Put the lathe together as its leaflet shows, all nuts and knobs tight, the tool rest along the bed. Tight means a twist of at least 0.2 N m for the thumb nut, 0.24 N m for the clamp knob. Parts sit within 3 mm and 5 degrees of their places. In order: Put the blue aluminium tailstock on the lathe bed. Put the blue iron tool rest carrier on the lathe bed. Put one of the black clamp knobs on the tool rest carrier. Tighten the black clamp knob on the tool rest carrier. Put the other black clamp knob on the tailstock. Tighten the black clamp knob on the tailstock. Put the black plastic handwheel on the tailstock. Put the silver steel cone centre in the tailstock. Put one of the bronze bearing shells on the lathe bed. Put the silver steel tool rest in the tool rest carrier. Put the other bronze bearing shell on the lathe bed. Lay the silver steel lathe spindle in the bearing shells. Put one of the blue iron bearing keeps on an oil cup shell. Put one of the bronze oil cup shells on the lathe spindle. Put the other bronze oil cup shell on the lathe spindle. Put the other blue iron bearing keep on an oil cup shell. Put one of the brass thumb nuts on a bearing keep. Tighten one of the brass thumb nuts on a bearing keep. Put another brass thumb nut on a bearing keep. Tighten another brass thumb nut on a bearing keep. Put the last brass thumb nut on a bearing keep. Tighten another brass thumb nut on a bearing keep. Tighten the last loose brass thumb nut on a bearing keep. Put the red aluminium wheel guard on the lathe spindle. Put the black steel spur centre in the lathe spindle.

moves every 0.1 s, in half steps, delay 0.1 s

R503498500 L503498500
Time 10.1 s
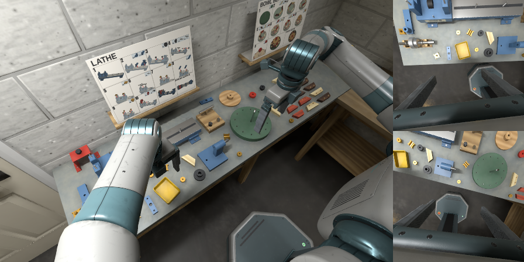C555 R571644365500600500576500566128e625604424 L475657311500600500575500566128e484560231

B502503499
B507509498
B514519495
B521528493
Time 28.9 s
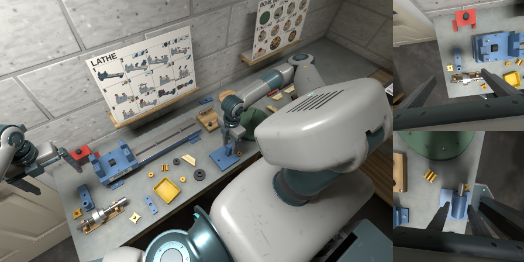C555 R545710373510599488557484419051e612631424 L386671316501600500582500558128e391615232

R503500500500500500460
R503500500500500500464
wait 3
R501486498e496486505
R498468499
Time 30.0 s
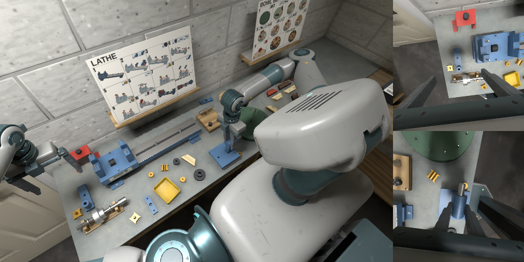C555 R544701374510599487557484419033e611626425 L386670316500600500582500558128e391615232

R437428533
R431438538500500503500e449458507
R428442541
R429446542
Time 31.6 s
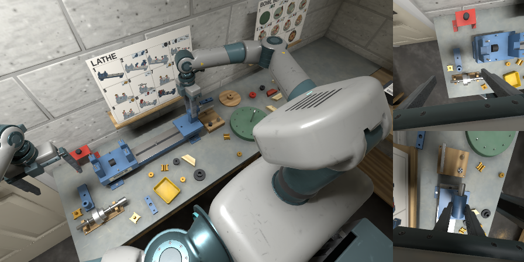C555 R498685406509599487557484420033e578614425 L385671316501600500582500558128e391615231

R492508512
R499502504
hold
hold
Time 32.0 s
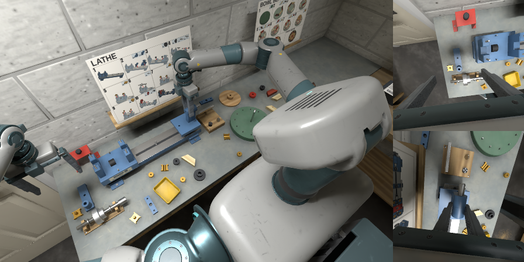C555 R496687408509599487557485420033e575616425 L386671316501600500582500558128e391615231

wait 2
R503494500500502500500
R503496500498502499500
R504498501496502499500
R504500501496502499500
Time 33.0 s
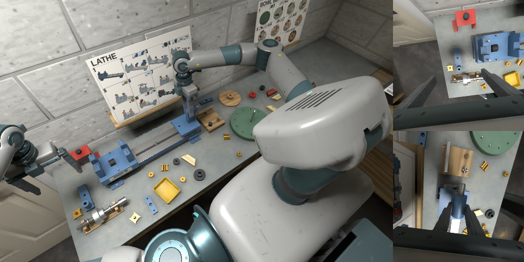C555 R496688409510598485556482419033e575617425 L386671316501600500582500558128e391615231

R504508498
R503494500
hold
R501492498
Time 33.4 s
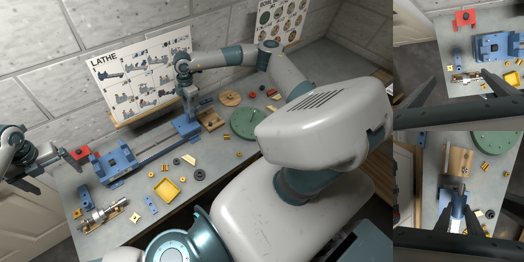C555 R496689409509598485556482419033e575618425 L386670316500600500582500558128e391615232

R501492498
hold
hold
R504492498
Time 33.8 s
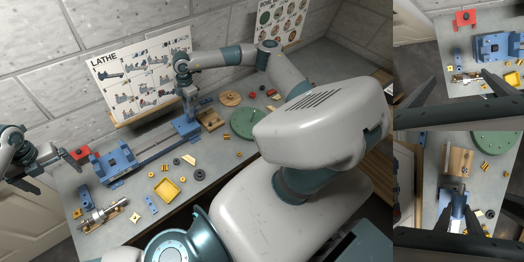C555 R496689409510598485556482419033e575617425 L385671316501600500582500558128e391615231

R504492498498500499500
R504492498
R506492500498498499500
hold
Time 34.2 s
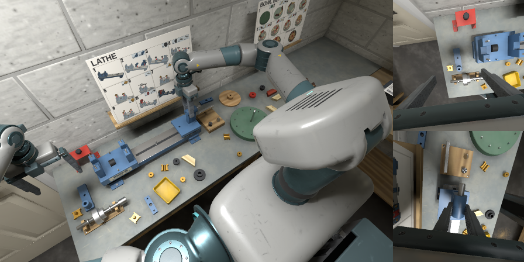C555 R496689409511598485556482419033e575617425 L386671316501600500582500558128e391615231

R506492500
hold
hold
R504494498
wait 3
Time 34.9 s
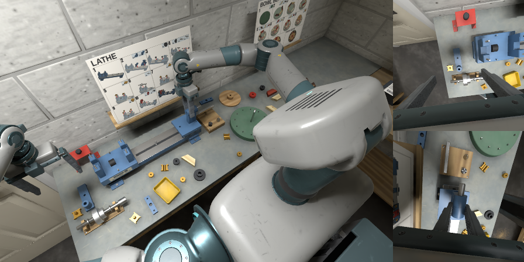C555 R497689409511598485556481420033e575617425 L386671316501600500582500558128e391615231

R503496500
R503500500
R501504498
R501506498
R501506498
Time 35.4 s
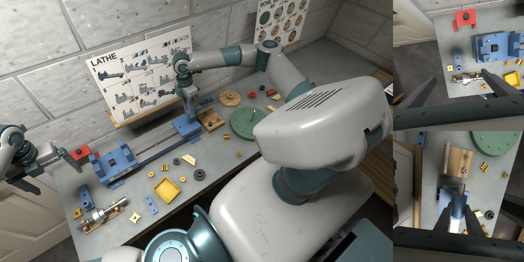C555 R497690409511598485556481420033e575618425 L386671316501600500582500558128e391615231

R501506498
R503508500
R503508500
R503510500
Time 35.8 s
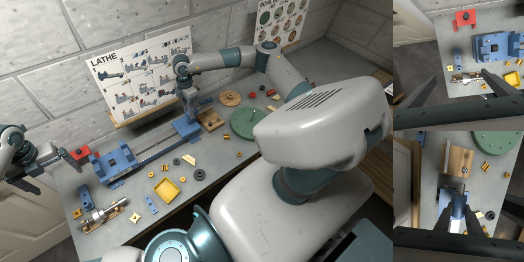C555 R497692409511598485557481420033e574619425 L386671316501600500582500558128e391615231

R503508500
R503510500
R503508500
R503510500
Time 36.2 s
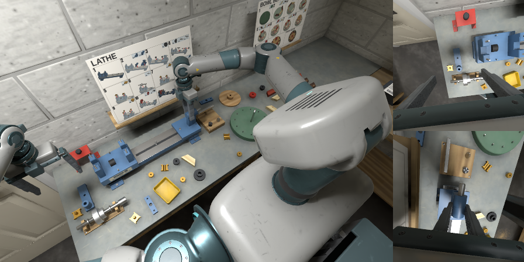C555 R496695409511598485556481420033e574620424 L386671316501600500582500558128e391615231

R503508500
R504506498501500498500
R504504498
R504504498500500500500
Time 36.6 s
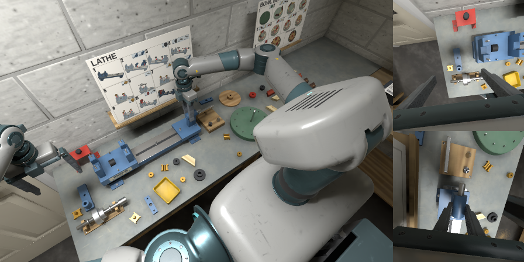C555 R496696409512598485556481420033e574621424 L386671316501600500582500558128e391615231

R503494500
hold
hold
hold
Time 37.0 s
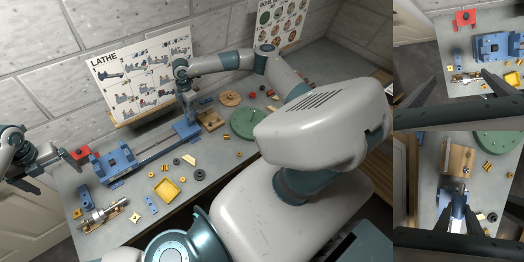C555 R496696409512598485556481420033e574621424 L386671316501600500582500558128e391615232

hold
hold
R504498498500500500523
hold
hold
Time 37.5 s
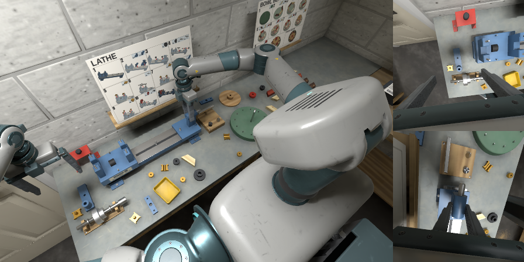C555 R496696409512598485556481420051e574621424 L386671316501600500582500558128e391615232

hold
hold
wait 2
R502488501 Le498510509
R500474503500500500505
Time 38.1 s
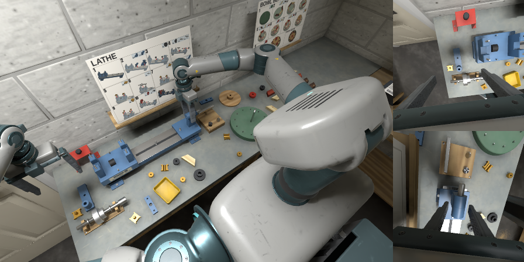C555 R496696409512598485556481420056e574621424 L386671316501600500582500558128e391615232

R498456506
R498442509
R497436510
R495436509
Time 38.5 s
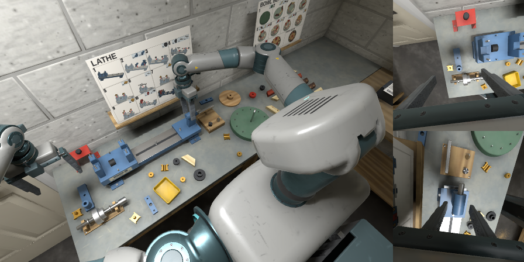C555 R496691410512598485556481420061e573620425 L386671316501600500582500558128e391616232

R496448507
R498462506500500500503
R500480503
R502490501500500500495
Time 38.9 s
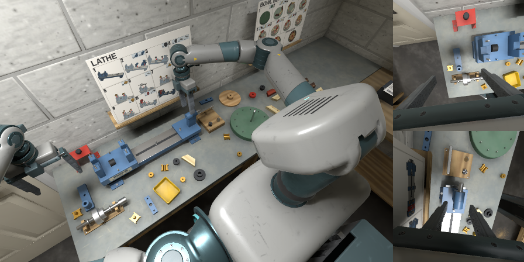C555 R495682411512598485556481420064e573615425 L386671316501600500582500558128e391616232

hold
hold
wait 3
R522494505505498504500 L503502500500500500496
R542490512511494509500 L503510500500500500489
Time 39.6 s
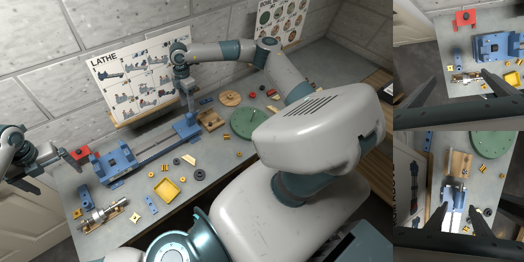C555 R495681412512598485556481420059e572614424 L386671316501600500582500558128e391616232

R574482527517490517500 L504518498
R598478539521486521500e633484514 L506524500500500500493
R612480554520480520500 L504528498
R618488562515474513500 L503530500502500501493
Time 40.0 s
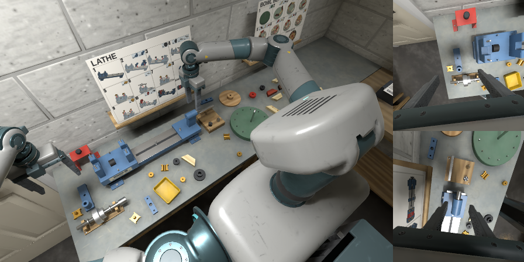C555 R504679415505600493561492421059e586613426 L385673316501600500582499558110e391617231

R615500569508470507500 L500532500
R610510571502466501500 L500532500500500500493
R609516573500466500500 L499530502500500500500
R612518572500464500500e597506483 L502530501500500500493
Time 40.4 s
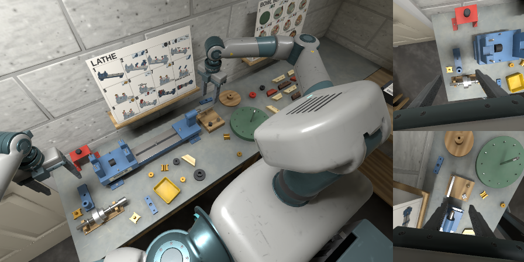C555 R522678426499600500573501432059e608612426 L386679316501600500582499558096e391618231

R615518575500464500500 L500530500
R616518573501464498500 L501530498500500503493
R616516571501464498500 L498530499
R615516569501466498500 L500530500500500500493
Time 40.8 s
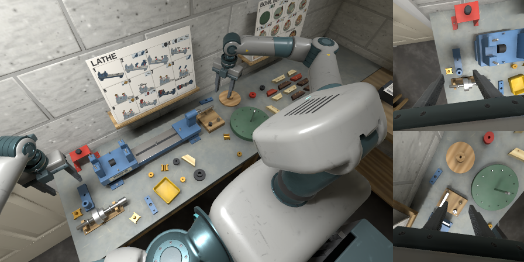C555 R540681439499600500586501448059e625613422 L385684316501600500582500558082e391620231

R613514571500466500500e572502472 L502532501500500500500
R612514572500464500500 L502532501500500500494
R612514572501464498500 L503532500
R613514571501464498500 L501534498
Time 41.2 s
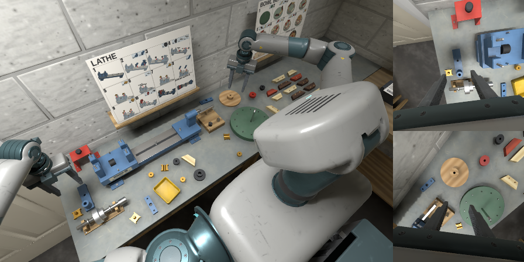C555 R559684450499600499594501466059e638614418 L385689317500600500582500558069e391621231

R612514569503464500500 L501532498
R612514569503464500500 L500530497
R608518571503466500500 L501532498
R602522574501468498500 L501532498502500501496
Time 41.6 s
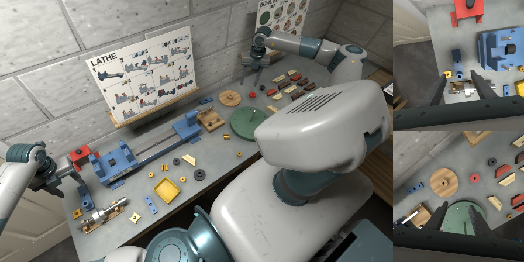C555 R577687462499600500599501487059e647615413 L385695317500600500582500558069e391623232

R594532578501474498500 L501532498
R588544581501478498500e489510507 L500532500
R585552586501480498500 L498532499
R583554587503482500500 L500532497500500500497
